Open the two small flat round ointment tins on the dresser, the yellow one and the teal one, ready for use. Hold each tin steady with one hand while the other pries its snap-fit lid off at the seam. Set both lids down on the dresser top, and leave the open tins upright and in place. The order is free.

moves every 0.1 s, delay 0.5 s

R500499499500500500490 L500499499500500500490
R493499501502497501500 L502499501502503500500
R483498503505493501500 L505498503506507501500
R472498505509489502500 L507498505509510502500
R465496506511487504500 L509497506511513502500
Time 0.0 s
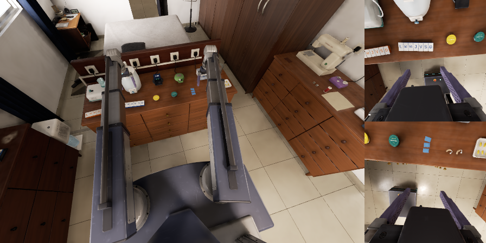C559 R539673432500600500597500526080e538610407 L404673423500600500597500526080e410610399

R462495507512485505500 L510495507512515502500
R462494507511485506500 L510494507513515501500
R462493507511485507500 L510493507513515500500
R461492507511485507500 L510492508513515499500
R461491507511485507500 L510491508513515499500
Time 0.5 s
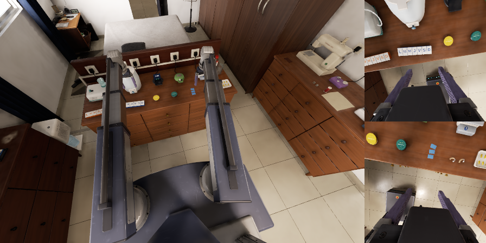C559 R531673434497600508593500536070e534610404 L406673425499600509599500516070e412610396

R461490508510485508500 L510489507513515498500
R462488508509485509500 L510488507513515497500
R462487508509485510500 L510487507512515496500
R462486507508485510500 L510487508512515496500
R462485507508485510500 L510485508512514496500
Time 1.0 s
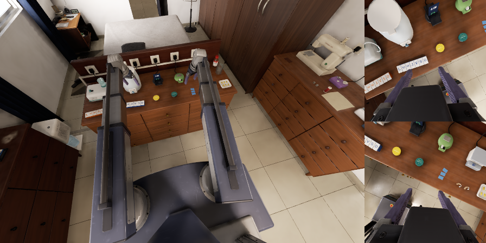C559 R511670438482595525580500560070e525610398 L411670429503595530599500489070e415610387

R462484507508485510500 L510484508512514495500
R462483507507485511500 L510483507511515494500
R461482508506485511500 L511482507511516493500
R461481508506485512500 L511481507511515493500
R461479508505485512500 L510480508510515492500
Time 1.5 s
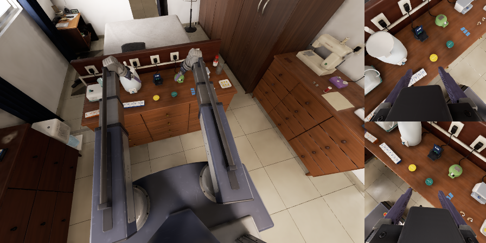C559 R491664442460586531562500579070e519610397 L416664434519586547593500463070e412610380

R462479507504485512500 L510479508510515492500
R466480506504486511500 L509480507509514492500
R473483505503489509500 L508484505507511493500
R484488502501493506500 L505489502504507496500
R493494500
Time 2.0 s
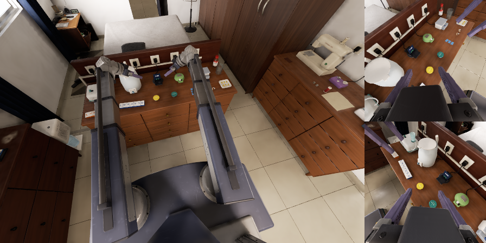C559 R471656446437573527539500592070e515610404 L422656438541573555580500440070e405610379

R499497499 L501497499
hold
hold
hold
R500498499
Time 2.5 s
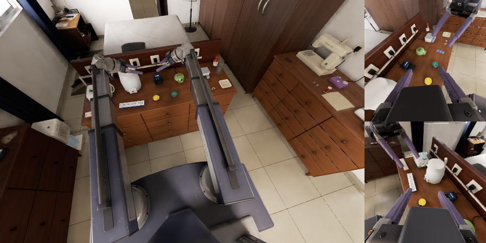C559 R458649449423561516520500598070e510610414 L425649441558561553567500426070e398610384

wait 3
R501500499 L500500499
R501504498e500506499 L500504499e500506500
R500509499e500511499 L500510499e500511500
R500515499e500517499 L500515499e500517500
R500518500e500520500 L500518499e500520500
R500522499e499521499 L500522499e500521501
R500525499e499523500 L500525499e501523502
R500529499e497524500 L501529499e502524503
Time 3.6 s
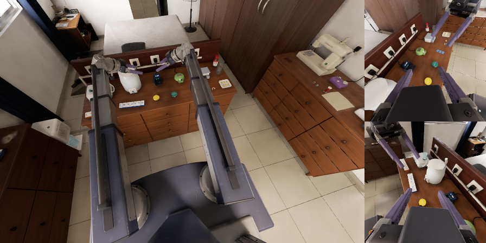C559 R458649449423561516520500598070e510610414 L425649441558561553567500426070e398610384

R500528499e498524500 L501528500e502524502
R501525499501500502500e500523499 L500525500e500523501
R501525499e500524499 L500525499e500524500
R501524499e500523500 L500524499e500523500
R500526499e499523500 L501525499501500498500e501523501
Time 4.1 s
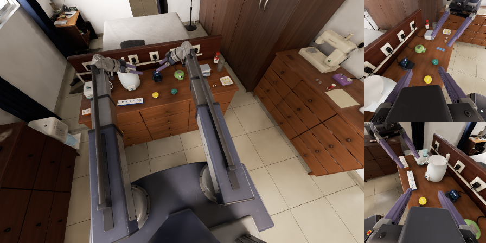C559 R458649449423562516520500598070e510610414 L425649441558562553567500426070e398610384

R500526499e499523500 L500525499e500523501
R500526499e499523501 L500526499e500523500
R500525499e500523500 L500526499e500523500
R500526499e500524501 L500526499e501524500
R500526500e499523501 L500525499e501523500
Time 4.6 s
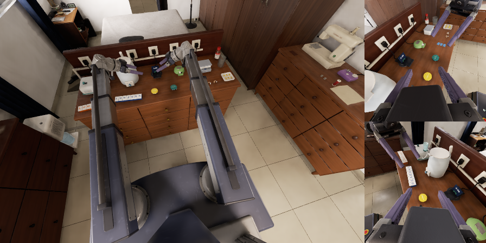C559 R458649449424562516520500598070e510610414 L425650441558563552567500426070e398610384

R500526499e499523501 L500525499e501523500
R500525499e500523500 L500525499e501523500
R501525499e500524500 L500525499e501524500
R501525500e500524501 L500525500e501524500
R500524499e500523500 L500524500e500523500
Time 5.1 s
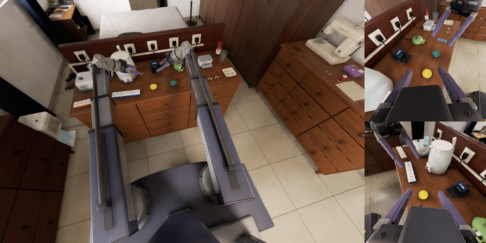C559 R458650449424563516520500598070e510610414 L425650441558563552567500426070e398610385

R500525499e499524500 L501525499e501524500
R500526499e499523500 L500525499e501523500
R500525500e499523501 L500525499e501523500
R500526499e499524501 L500526499e501524500
R501525499e500524500 L500525499e501524500
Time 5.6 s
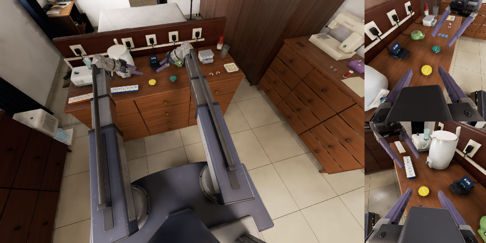C559 R458650449424562516520500598070e510610414 L425650441558563552567500426070e398610385

R501525499e500523500 L500524499e501523500
R500524500e500523500 L500524500e500523500
R500522499e501523500 L500522499e500523499
R500518499e502523500 L500518499e499523498
R501513499e502517500 L500513499e499517498
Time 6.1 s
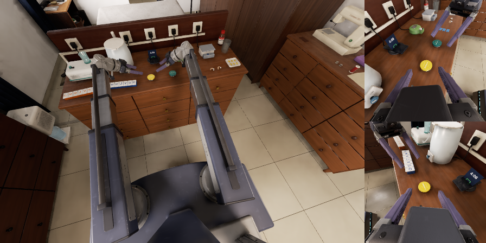C559 R457649449424562516520500598070e510610414 L425650441558563552567500426070e398610385

R500508500e500510500 L501508500e500510500
R500503500
R500500499 L500500499
hold
L500499499
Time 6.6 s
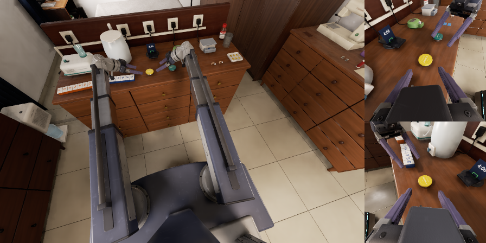C559 R458649449423561516520500598070e510610414 L425649441559562553567500426070e398610384

hold
hold
R493501502500495499500 L504501505500505501500
R485503504500489498500 L508503510499511502500
R481505506499487497500 L510505513498514502500
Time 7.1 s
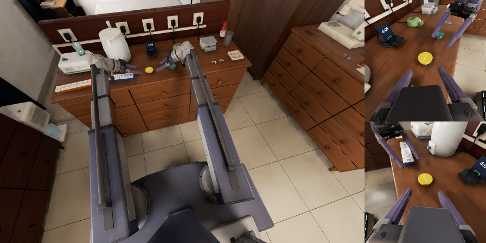C559 R458649449423561516520500598070e510610414 L425649441559561553567500426070e398610384

R481505506499486497500 L510505513498514503500
R482505505500486497500 L510504512498513503500
R482504505501487497500 L510504511498513503500
R484503504501489497500 L508503509499511502500
R488502503500492498500 L506502507499509502500
R493501501500495498500 L504501504500506501500
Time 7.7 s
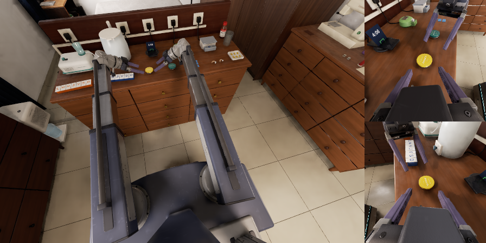C559 R452650451423564505506500600070e506610421 L428651445564564542555500417070e397610393

R496500500500497499500 L503500502500503501500
L501499500
hold
hold
hold
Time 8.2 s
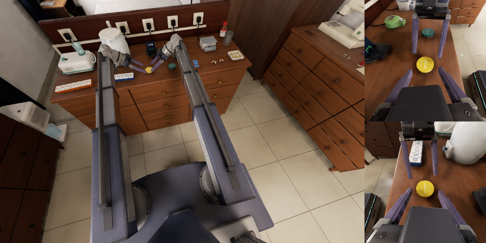C559 R444653453427567491487500599070e496610434 L432653450568568528538500408070e398610407

hold
L500498499
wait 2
R493503498501496497500 L500503499499504503500
R487507496501492495500 L500507500498508505500
R486509496501492493500 L500510501498508507500
R491509497502495493500 L500510500498505507500
R495506497502497495500 L501507499498503506500
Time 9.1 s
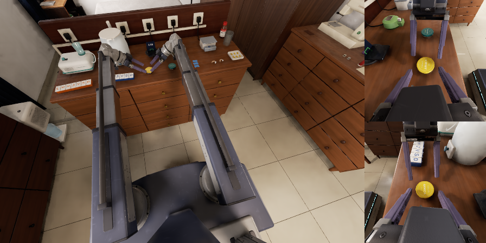C559 R443653453427568489485500599070e495610436 L433653450568568527537500407070e398610409

R498503498501498497500 L501504499
L500501499500501502500
R500499499500500499500 L500499499500500501500
R500498499
R500498499500500500476
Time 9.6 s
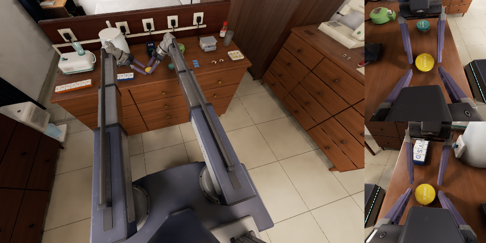C559 R438657452435575484476500597070e486610438 L432657451564575518528500404070e400610415

hold
hold
hold
hold
hold
